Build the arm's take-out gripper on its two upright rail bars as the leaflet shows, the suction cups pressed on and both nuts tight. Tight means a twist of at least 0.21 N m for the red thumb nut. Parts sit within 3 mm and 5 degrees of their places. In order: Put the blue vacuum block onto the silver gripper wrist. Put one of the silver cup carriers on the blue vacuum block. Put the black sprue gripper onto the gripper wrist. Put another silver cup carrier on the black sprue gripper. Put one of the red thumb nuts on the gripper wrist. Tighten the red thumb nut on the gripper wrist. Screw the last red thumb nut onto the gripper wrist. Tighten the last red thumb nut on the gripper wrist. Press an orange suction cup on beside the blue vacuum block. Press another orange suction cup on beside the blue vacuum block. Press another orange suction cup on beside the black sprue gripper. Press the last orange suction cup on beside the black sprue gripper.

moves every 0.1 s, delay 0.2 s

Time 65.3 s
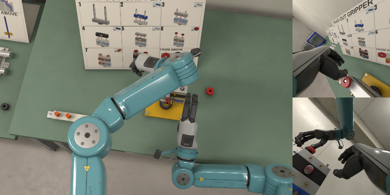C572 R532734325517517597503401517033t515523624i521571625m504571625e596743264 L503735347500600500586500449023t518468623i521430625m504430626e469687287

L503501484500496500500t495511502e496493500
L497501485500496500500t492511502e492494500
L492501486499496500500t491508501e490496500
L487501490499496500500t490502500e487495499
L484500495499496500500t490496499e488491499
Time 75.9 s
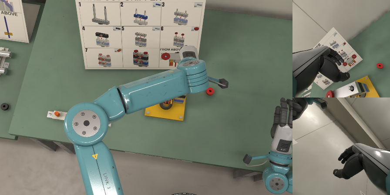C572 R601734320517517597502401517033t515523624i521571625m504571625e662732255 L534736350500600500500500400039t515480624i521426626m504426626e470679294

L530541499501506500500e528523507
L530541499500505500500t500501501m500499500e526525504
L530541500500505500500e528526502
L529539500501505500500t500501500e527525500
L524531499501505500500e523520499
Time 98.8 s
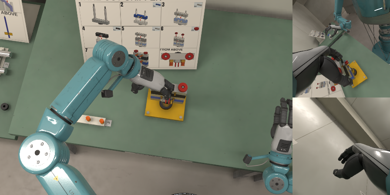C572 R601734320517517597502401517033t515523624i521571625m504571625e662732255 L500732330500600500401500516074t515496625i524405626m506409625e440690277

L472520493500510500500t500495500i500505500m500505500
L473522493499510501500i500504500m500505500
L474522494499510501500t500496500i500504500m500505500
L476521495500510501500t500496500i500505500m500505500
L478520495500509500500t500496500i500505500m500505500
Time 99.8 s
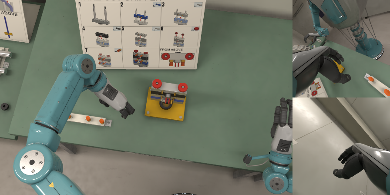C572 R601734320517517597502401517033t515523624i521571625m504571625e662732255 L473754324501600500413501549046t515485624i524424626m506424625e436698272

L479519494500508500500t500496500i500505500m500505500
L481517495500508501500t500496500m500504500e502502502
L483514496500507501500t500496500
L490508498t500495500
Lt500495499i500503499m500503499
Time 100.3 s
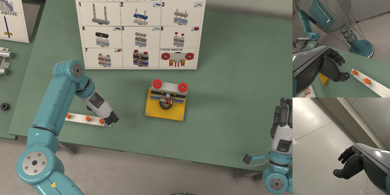C572 R601734320517517597502401517033t515523624i521571625m504571625e662732255 L462763321500600500421500561032t515479624i524432626m506431625e436700272

Lt501490498i500505499m500505499
Lt500499500i500499500m500499500
L500501500m500498501
L500507500
L501515501i500499500
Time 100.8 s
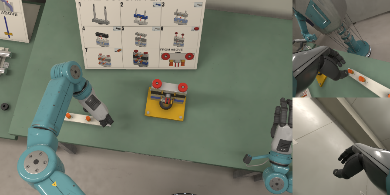C572 R601734320517517597502401517033t515523624i521571625m504571625e662732255 L461765321500600500422500563023t516472624i524434625m506434625e436701272

L501520501
L501522500t500498500i500503500m500502500
L500519500t500495499i500502500m500503499
L500515500t500498500m500503500
L500509500t500496500i500505500m500505500
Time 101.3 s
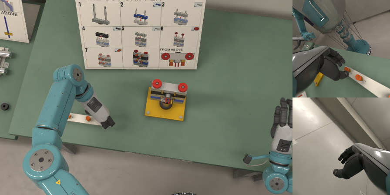C572 R601734320517517597502401517033t515523624i521571625m504571625e662732255 L461774321500600500422500563025t515473624i524433625m506433626e439705273

L500504500
L500502500t500497500i500505500m500505500
Lt500497500i500505500m500505500
L500501500t499497500i500505500m500505500
L500501500t499497500i500505500m500505500
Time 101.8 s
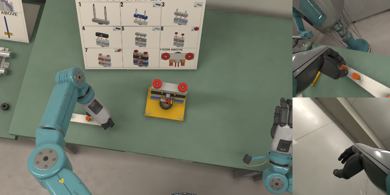C572 R601734320517517597502401517033t515523624i521571625m504571625e662732255 L461777321500600500422500563014t516468624i524439625m506440626e440707274

Li500506500m500501500
Lt500501500i500506500
Lt500497499i500502499m500503498
Lt501489497i499504498m500507497
L500499500t502483495i498505497m500509496
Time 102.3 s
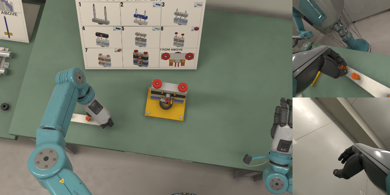C572 R601734320517517597502401517033t515523624i521571625m504571625e662732255 L461777321500600500422500563008t515468624i524446626m506443626e440707274

L500493500
L501487500501500500500
L508485500506501499500t501486495
L515485499511500498500
L520488498516500497500t501485495i498507497m499509496e478490479
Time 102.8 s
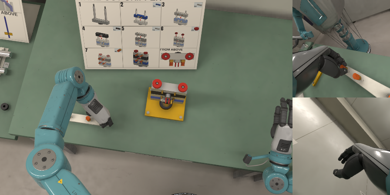C572 R601734320517517597502401517033t515523624i521571625m504571625e662732255 L461774321500600502422499563005t516465624i524446625m507444625e437705272

L523491498518500497500t501483494i498508497m499510496
L524493498518500497500t501481493i498509496m499511495
L524493498518500497500t501480493
L524494499519500496500
L525494499519500496500i498508497
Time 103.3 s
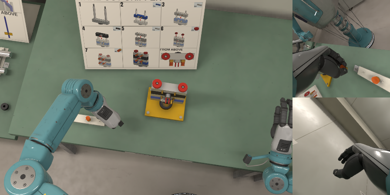C572 R601734320517517597502401517033t515523624i521571625m504571625e662732255 L473768321504595531422484560005t516465624i524446625m507444626e427701260

L524494498518500497500
L524494498518500497500
L524494499519501497500
L524495499519501497500
L525495499518500497500
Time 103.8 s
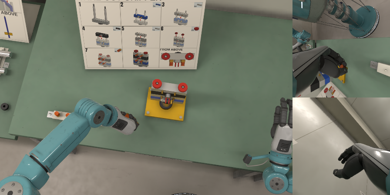C572 R601734320517517597502401517033t515523624i521571625m504571625e662732255 L486765322509579561421468552005t516464624i524446625m507444626e423701252

L524495499518500497500
L524494499519500497500t500487495i499506498m498509496
L525495499519501497500t501485494m498510495
L525495499519501496500t501486495m499509496
L525495499519501497500
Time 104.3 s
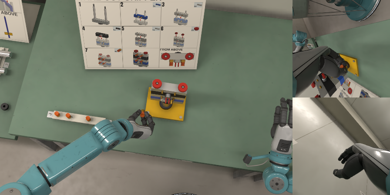C572 R601734320517517597502401517033t515523624i521571625m504571625e662732255 L499761322512553584419457539005t516465624i524446625m506444626e422705249

L525495500519500497500
L525495501519500497500t500488496e510530495
L524495501519500497500t500485495i498507497m499510495
L523495501519500497500t500483494i497508497m499511495
L519496500516500498500t500481493i497509496m499512494
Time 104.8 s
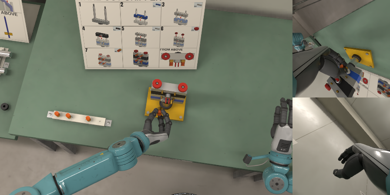C572 R601734320517517597502401517033t515523624i521571625m504571625e662732255 L513757322516522596416451524004t516464624i525446625m506444626e427719247

L514497500512500499500
L508498501t500485494i498507497m500510495
L503499500503500500500t499488496i499505498m501508496
L500500500
hold
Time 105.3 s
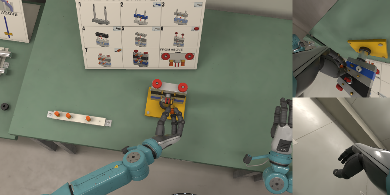C572 R601734320517517597502401517033t515523624i521571625m504571625e662732255 L520754323516501599415450514004t516464624i524446625m505444626e432730243

L500500501m499509496
L500500505
L500501509500501500500
L501501510
L502500509
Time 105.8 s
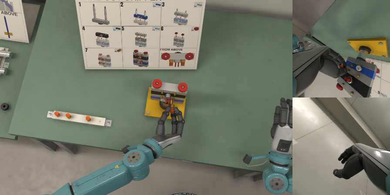C572 R601734320517517597502401517033t515523624i521571625m504571625e662732255 L520755324516500599415450514005t516464624i524446625m506444626e433730244

L501500508
L501500508
L501500508
L501500508
L501500508
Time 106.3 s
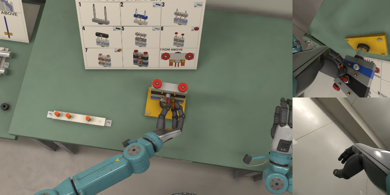C572 R601734320517517597502401517033t515523624i521571625m504571625e662732255 L521755329517500599415450514005t515464624i524446625m506444626e434729248

L501500510t500485495i498506498m500510496
L500500510501500500500t500483494i498507498m499510495
Lt500481493m499511495
L500499508t502480493i498508497
hold
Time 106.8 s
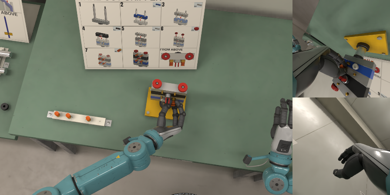C572 R601734320517517597502401517033t515523624i521571625m504571625e662732255 L522755330518499598415450515004t515465624i524447625m506445625e434730248

Lt502485495i498506498m500508497
L500499506500500500500t500495498i499502499m500503499
L500499504t500501500i500499500m500499500
L500499502i500498500
L499499498t500501500i500498500m500498500
L497499487t500502500i500498500m500498500
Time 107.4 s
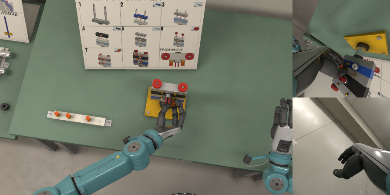C572 R601734320517517597502401517033t515523624i521571625m504571625e662732255 L522755330518500598415450515006t516466624i524446625m505444625e434729249

L494500476499499499500t499506500i500493500m500493500
L488501475496495496500t500506500i500489499m500491499
L482501482492491492500t500501500i499494500m501496500
L480502491490488490500t500501500i500495500m501497500
L481502497489488489500
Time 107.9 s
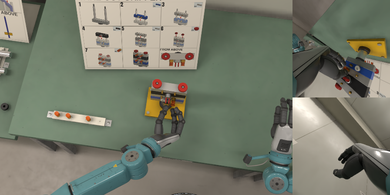C572 R601734320517517597502401517033t515523624i521571625m504571625e662732255 L517755321513503599412454513021t515472624i524437625m505435625e430729239

L481501500489488489500
L480501502489487490500t500501500
L480501502489487490500
L480502501489488489500
L480502501489488489500
